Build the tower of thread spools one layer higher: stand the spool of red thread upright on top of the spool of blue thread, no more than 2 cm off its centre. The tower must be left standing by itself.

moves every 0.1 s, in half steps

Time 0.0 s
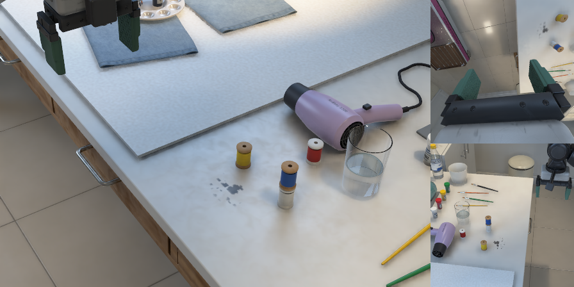C540 R465622437500600500582500557094e445581424

R499496498500500500466
R512502505500508500500
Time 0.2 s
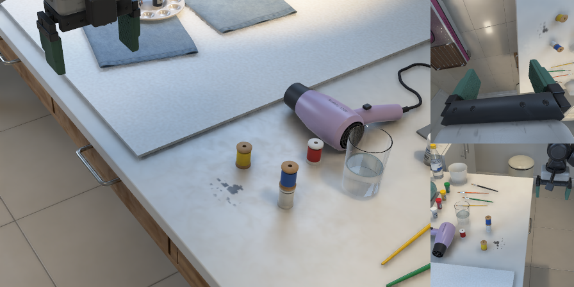C540 R465622437500600500582500557094e445581424

R533512514500520500500
R561524528500530500500
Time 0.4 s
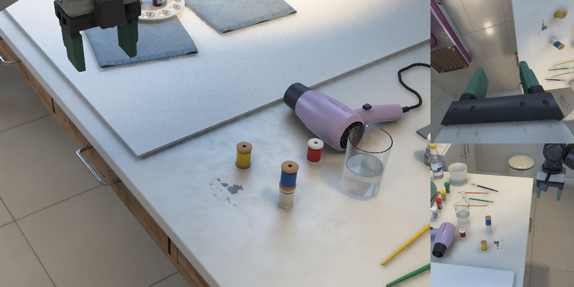C540 R469624439500600500586500550060e448583426

R583534539500536500500
R597542547500540500500
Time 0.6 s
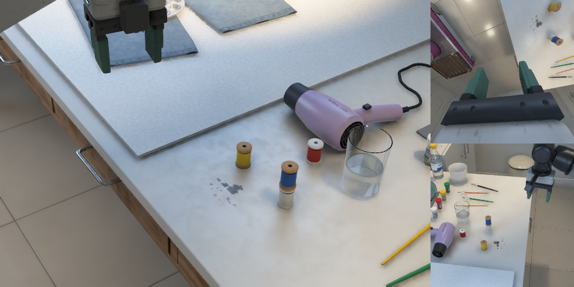C540 R475627442500600499591500542060e455585429

R602544548502542499500
R602544548502542499500
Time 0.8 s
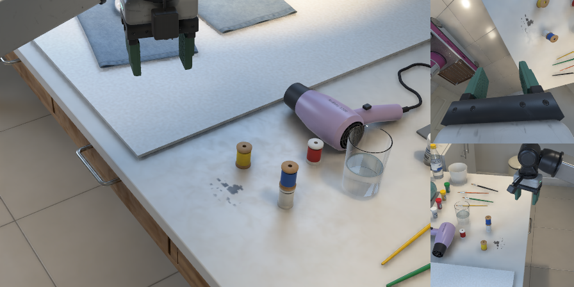C540 R486632447500600500596500528060e465589434

R601542549500542500500
R601542549500542500500
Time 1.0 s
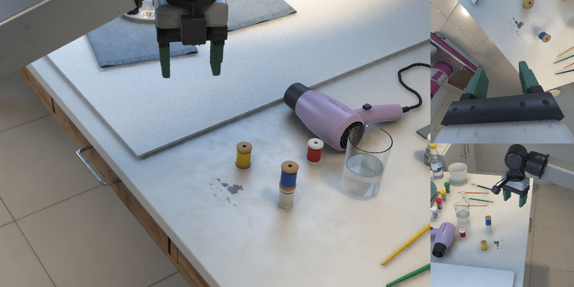C540 R498637454499600499599501510060e475593440

R601542549500542500500
R600544548501542497500
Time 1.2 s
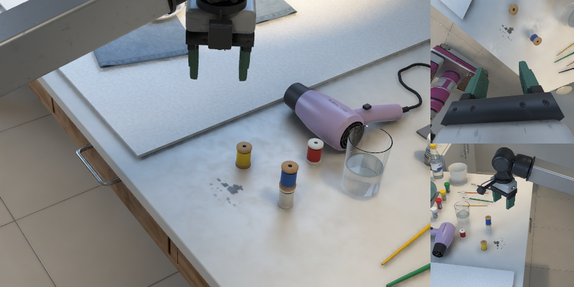C540 R509642459499600499600501496060e485597445

R599544550501542497500
R598544549502544499500
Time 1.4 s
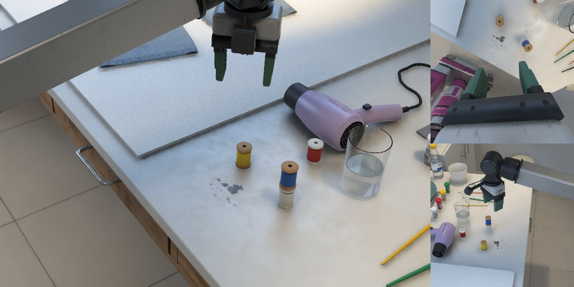C540 R516646463500600500599500485060e495602450

R600550548500544500500
R596556545500542500500
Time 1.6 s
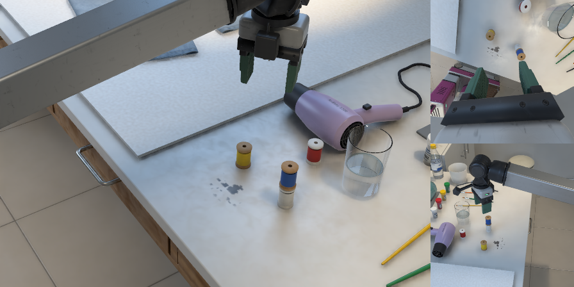C540 R529652469500600499594500466060e505606455

R593562544500542500500
R585572542502542499500
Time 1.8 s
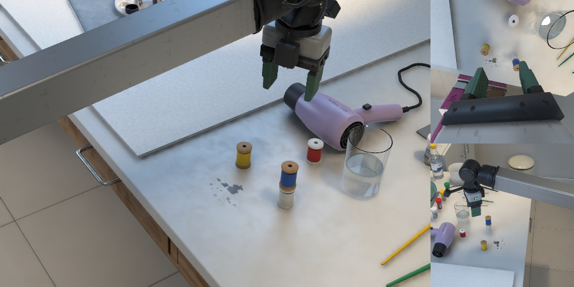C540 R535658473499600499590500456060e514612460

R578582537502540499500
R559590529500538500500
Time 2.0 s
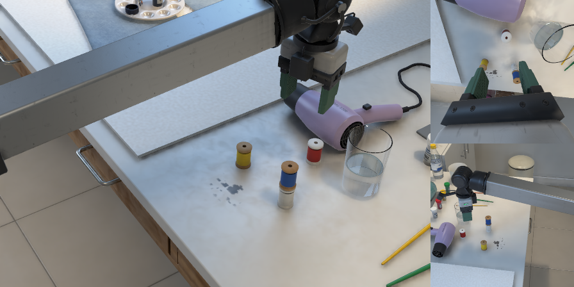C540 R543666477500600500583500444060e522620464

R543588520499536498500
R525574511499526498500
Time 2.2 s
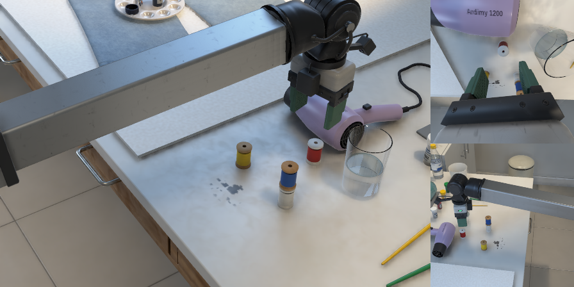C540 R549678480500600499573500431060e527628466

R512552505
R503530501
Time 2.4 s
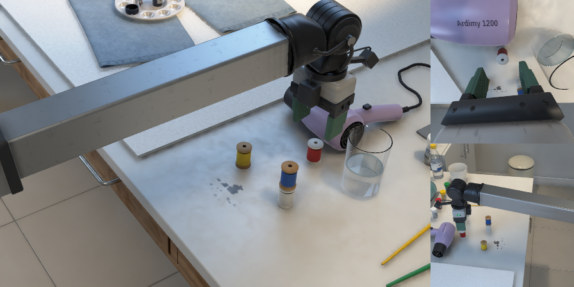C540 R550683480500600499571500429060e528634467

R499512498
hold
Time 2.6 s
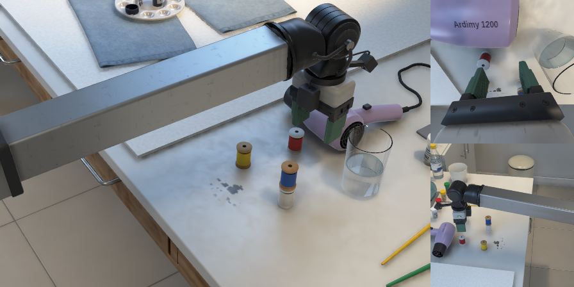C540 R550684480500600499571500430060e528636467

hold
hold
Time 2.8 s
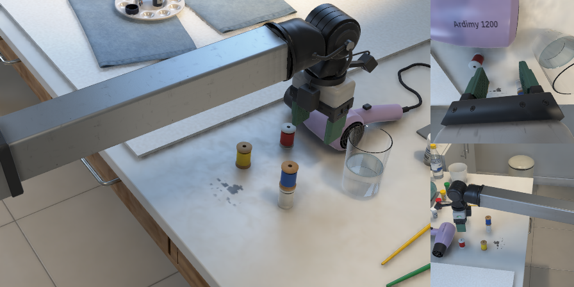C540 R550684480500600499571499430060e528636467

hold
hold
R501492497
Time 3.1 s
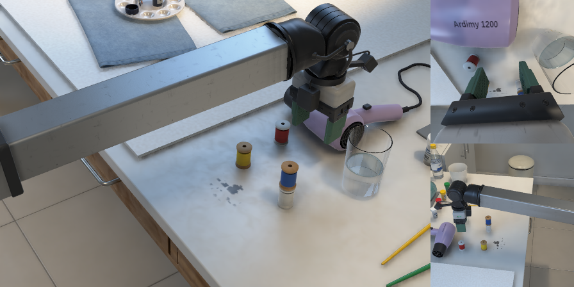C540 R550684480500600499571499430060e528636467

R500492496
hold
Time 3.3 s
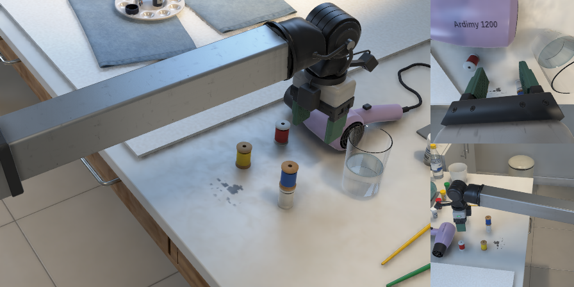C540 R550683480500600499571499430060e528636467

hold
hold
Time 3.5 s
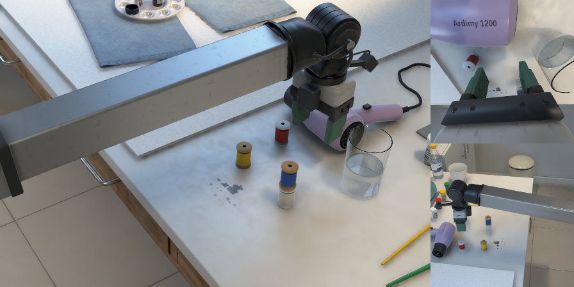C540 R550683480500600499571500430060e528636467

R484494516
R467494532
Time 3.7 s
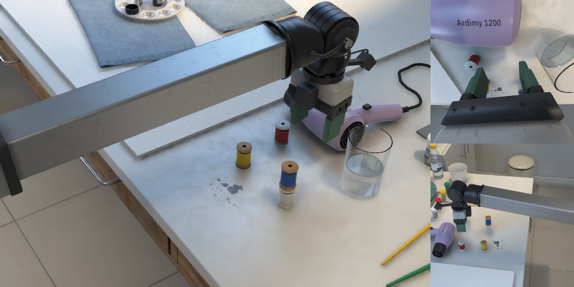C540 R549683481500600499571500430060e527636468

R450496550
R447504557
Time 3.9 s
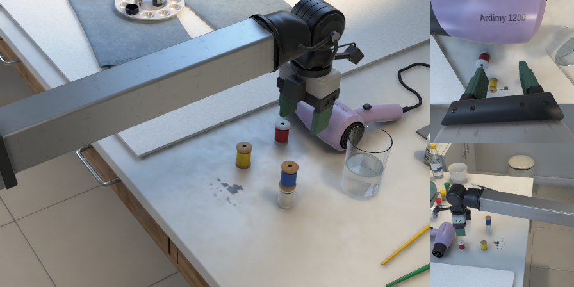C540 R545683485500600499571499430060e523636472

R452522554
R464542538
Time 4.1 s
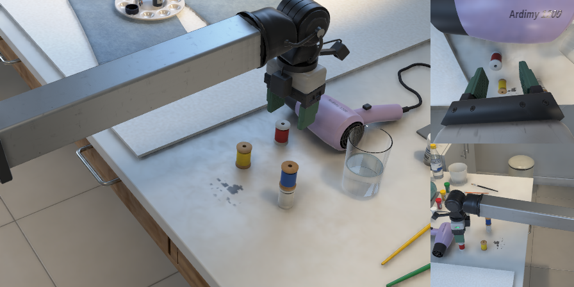C540 R539686492500600499571499430060e518637477

R478554519
R491552505
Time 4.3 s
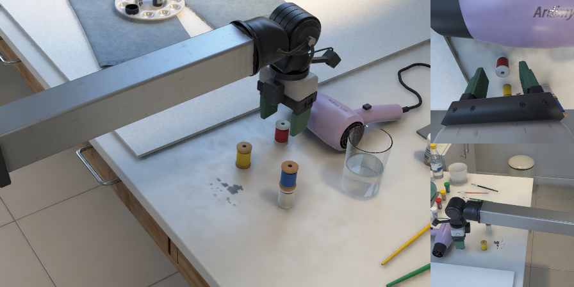C540 R537693494500600499571499430060e516643480

R500538496
R500522496
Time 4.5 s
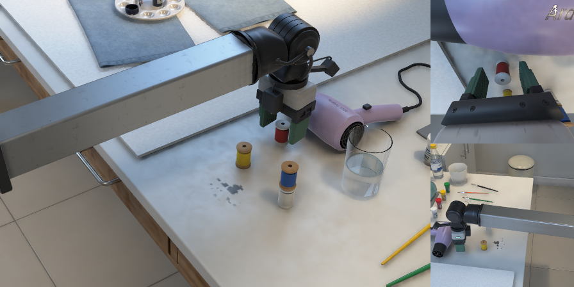C540 R537696494500600499571499430060e516647480

R500510496
hold
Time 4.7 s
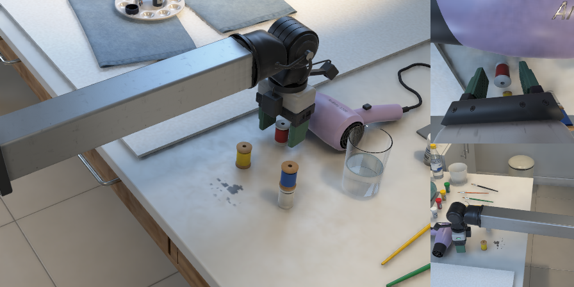C540 R537697494500600499571499430060e516648479

R499496498
R499496498500502500460
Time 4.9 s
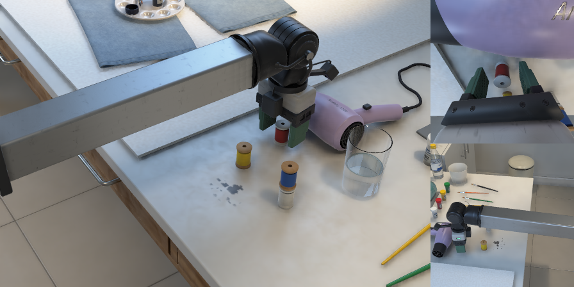C540 R537697494500600499571499430060e516649479

R499496498500502500460
R499496498500500500460
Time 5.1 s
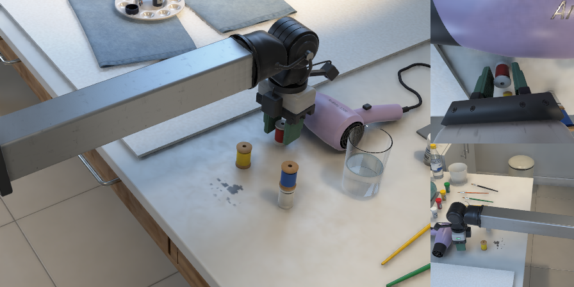C540 R537698494500600499571499429036e516649479

R499496498500500500464
hold
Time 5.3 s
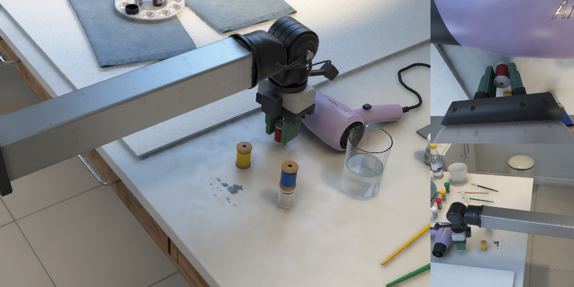C540 R537698494500600499571499429027e516649480

hold
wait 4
R499470498
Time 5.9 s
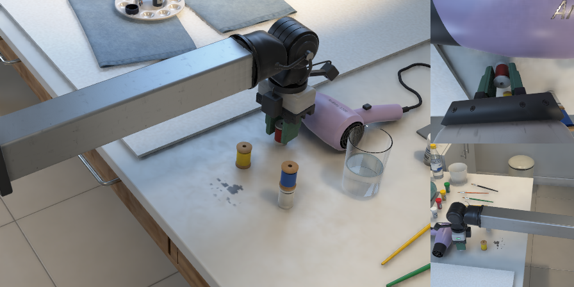C540 R537698494500600499571499429026e516649479

R499442498
R500408496
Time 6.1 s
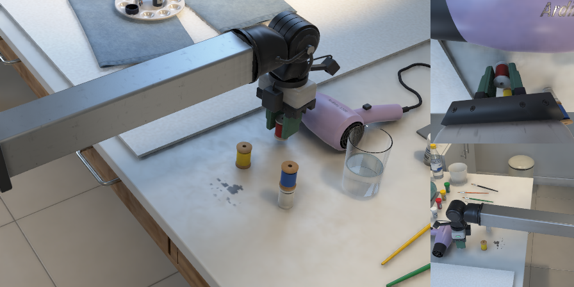C540 R537693494500600499571499429026e516644479

R501390490
R501382472
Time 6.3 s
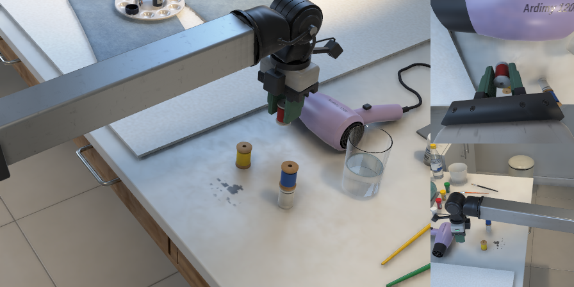C540 R537683493500600499571499429026e516635479

R498390451
R496414422
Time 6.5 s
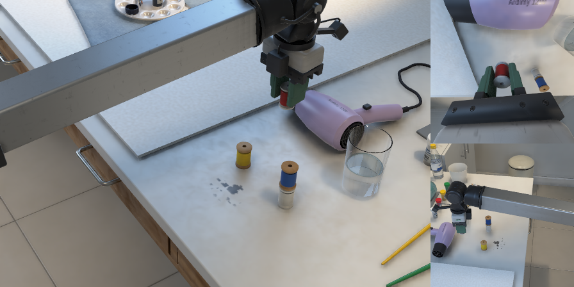C540 R537672489500600499571499429026e516625475

R496438402
R498468385
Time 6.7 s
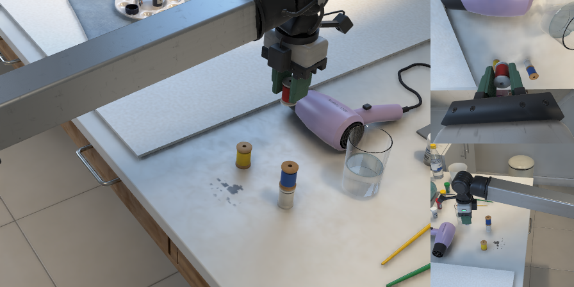C540 R537666482500600499571499429026e515619466

R498488380
R496504386
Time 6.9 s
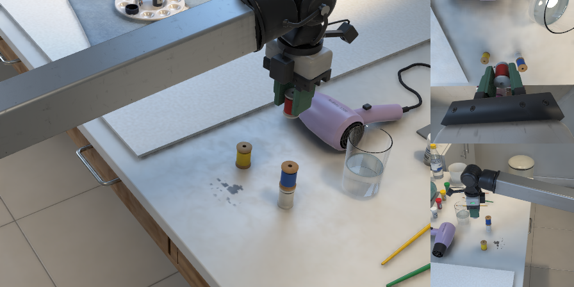C540 R537664468500600499571500429026e515618455

R497510399
R497516429
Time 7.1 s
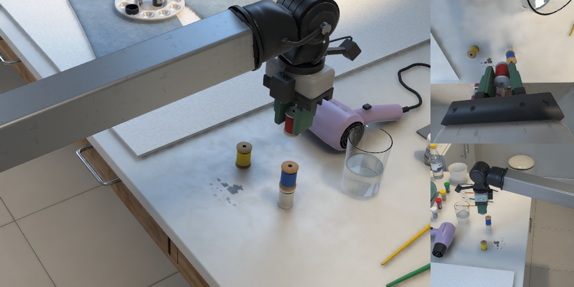C540 R536665460500600499571500429026e514620446

R499518457
R499512482
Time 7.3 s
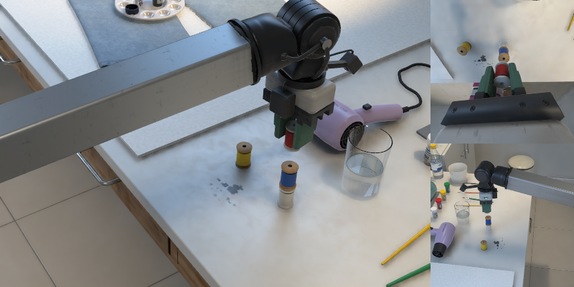C540 R536667453500600499571500429026e514622441

R499504494
R499498498
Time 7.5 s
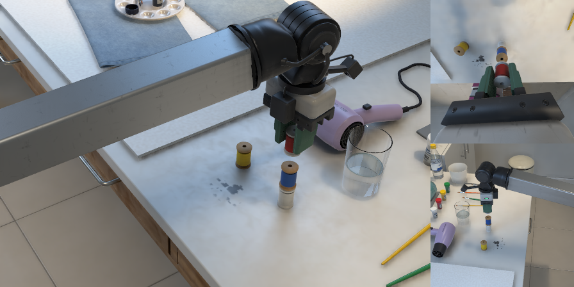C540 R536669452500600499571499429026e514622441

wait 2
R499496498
hold
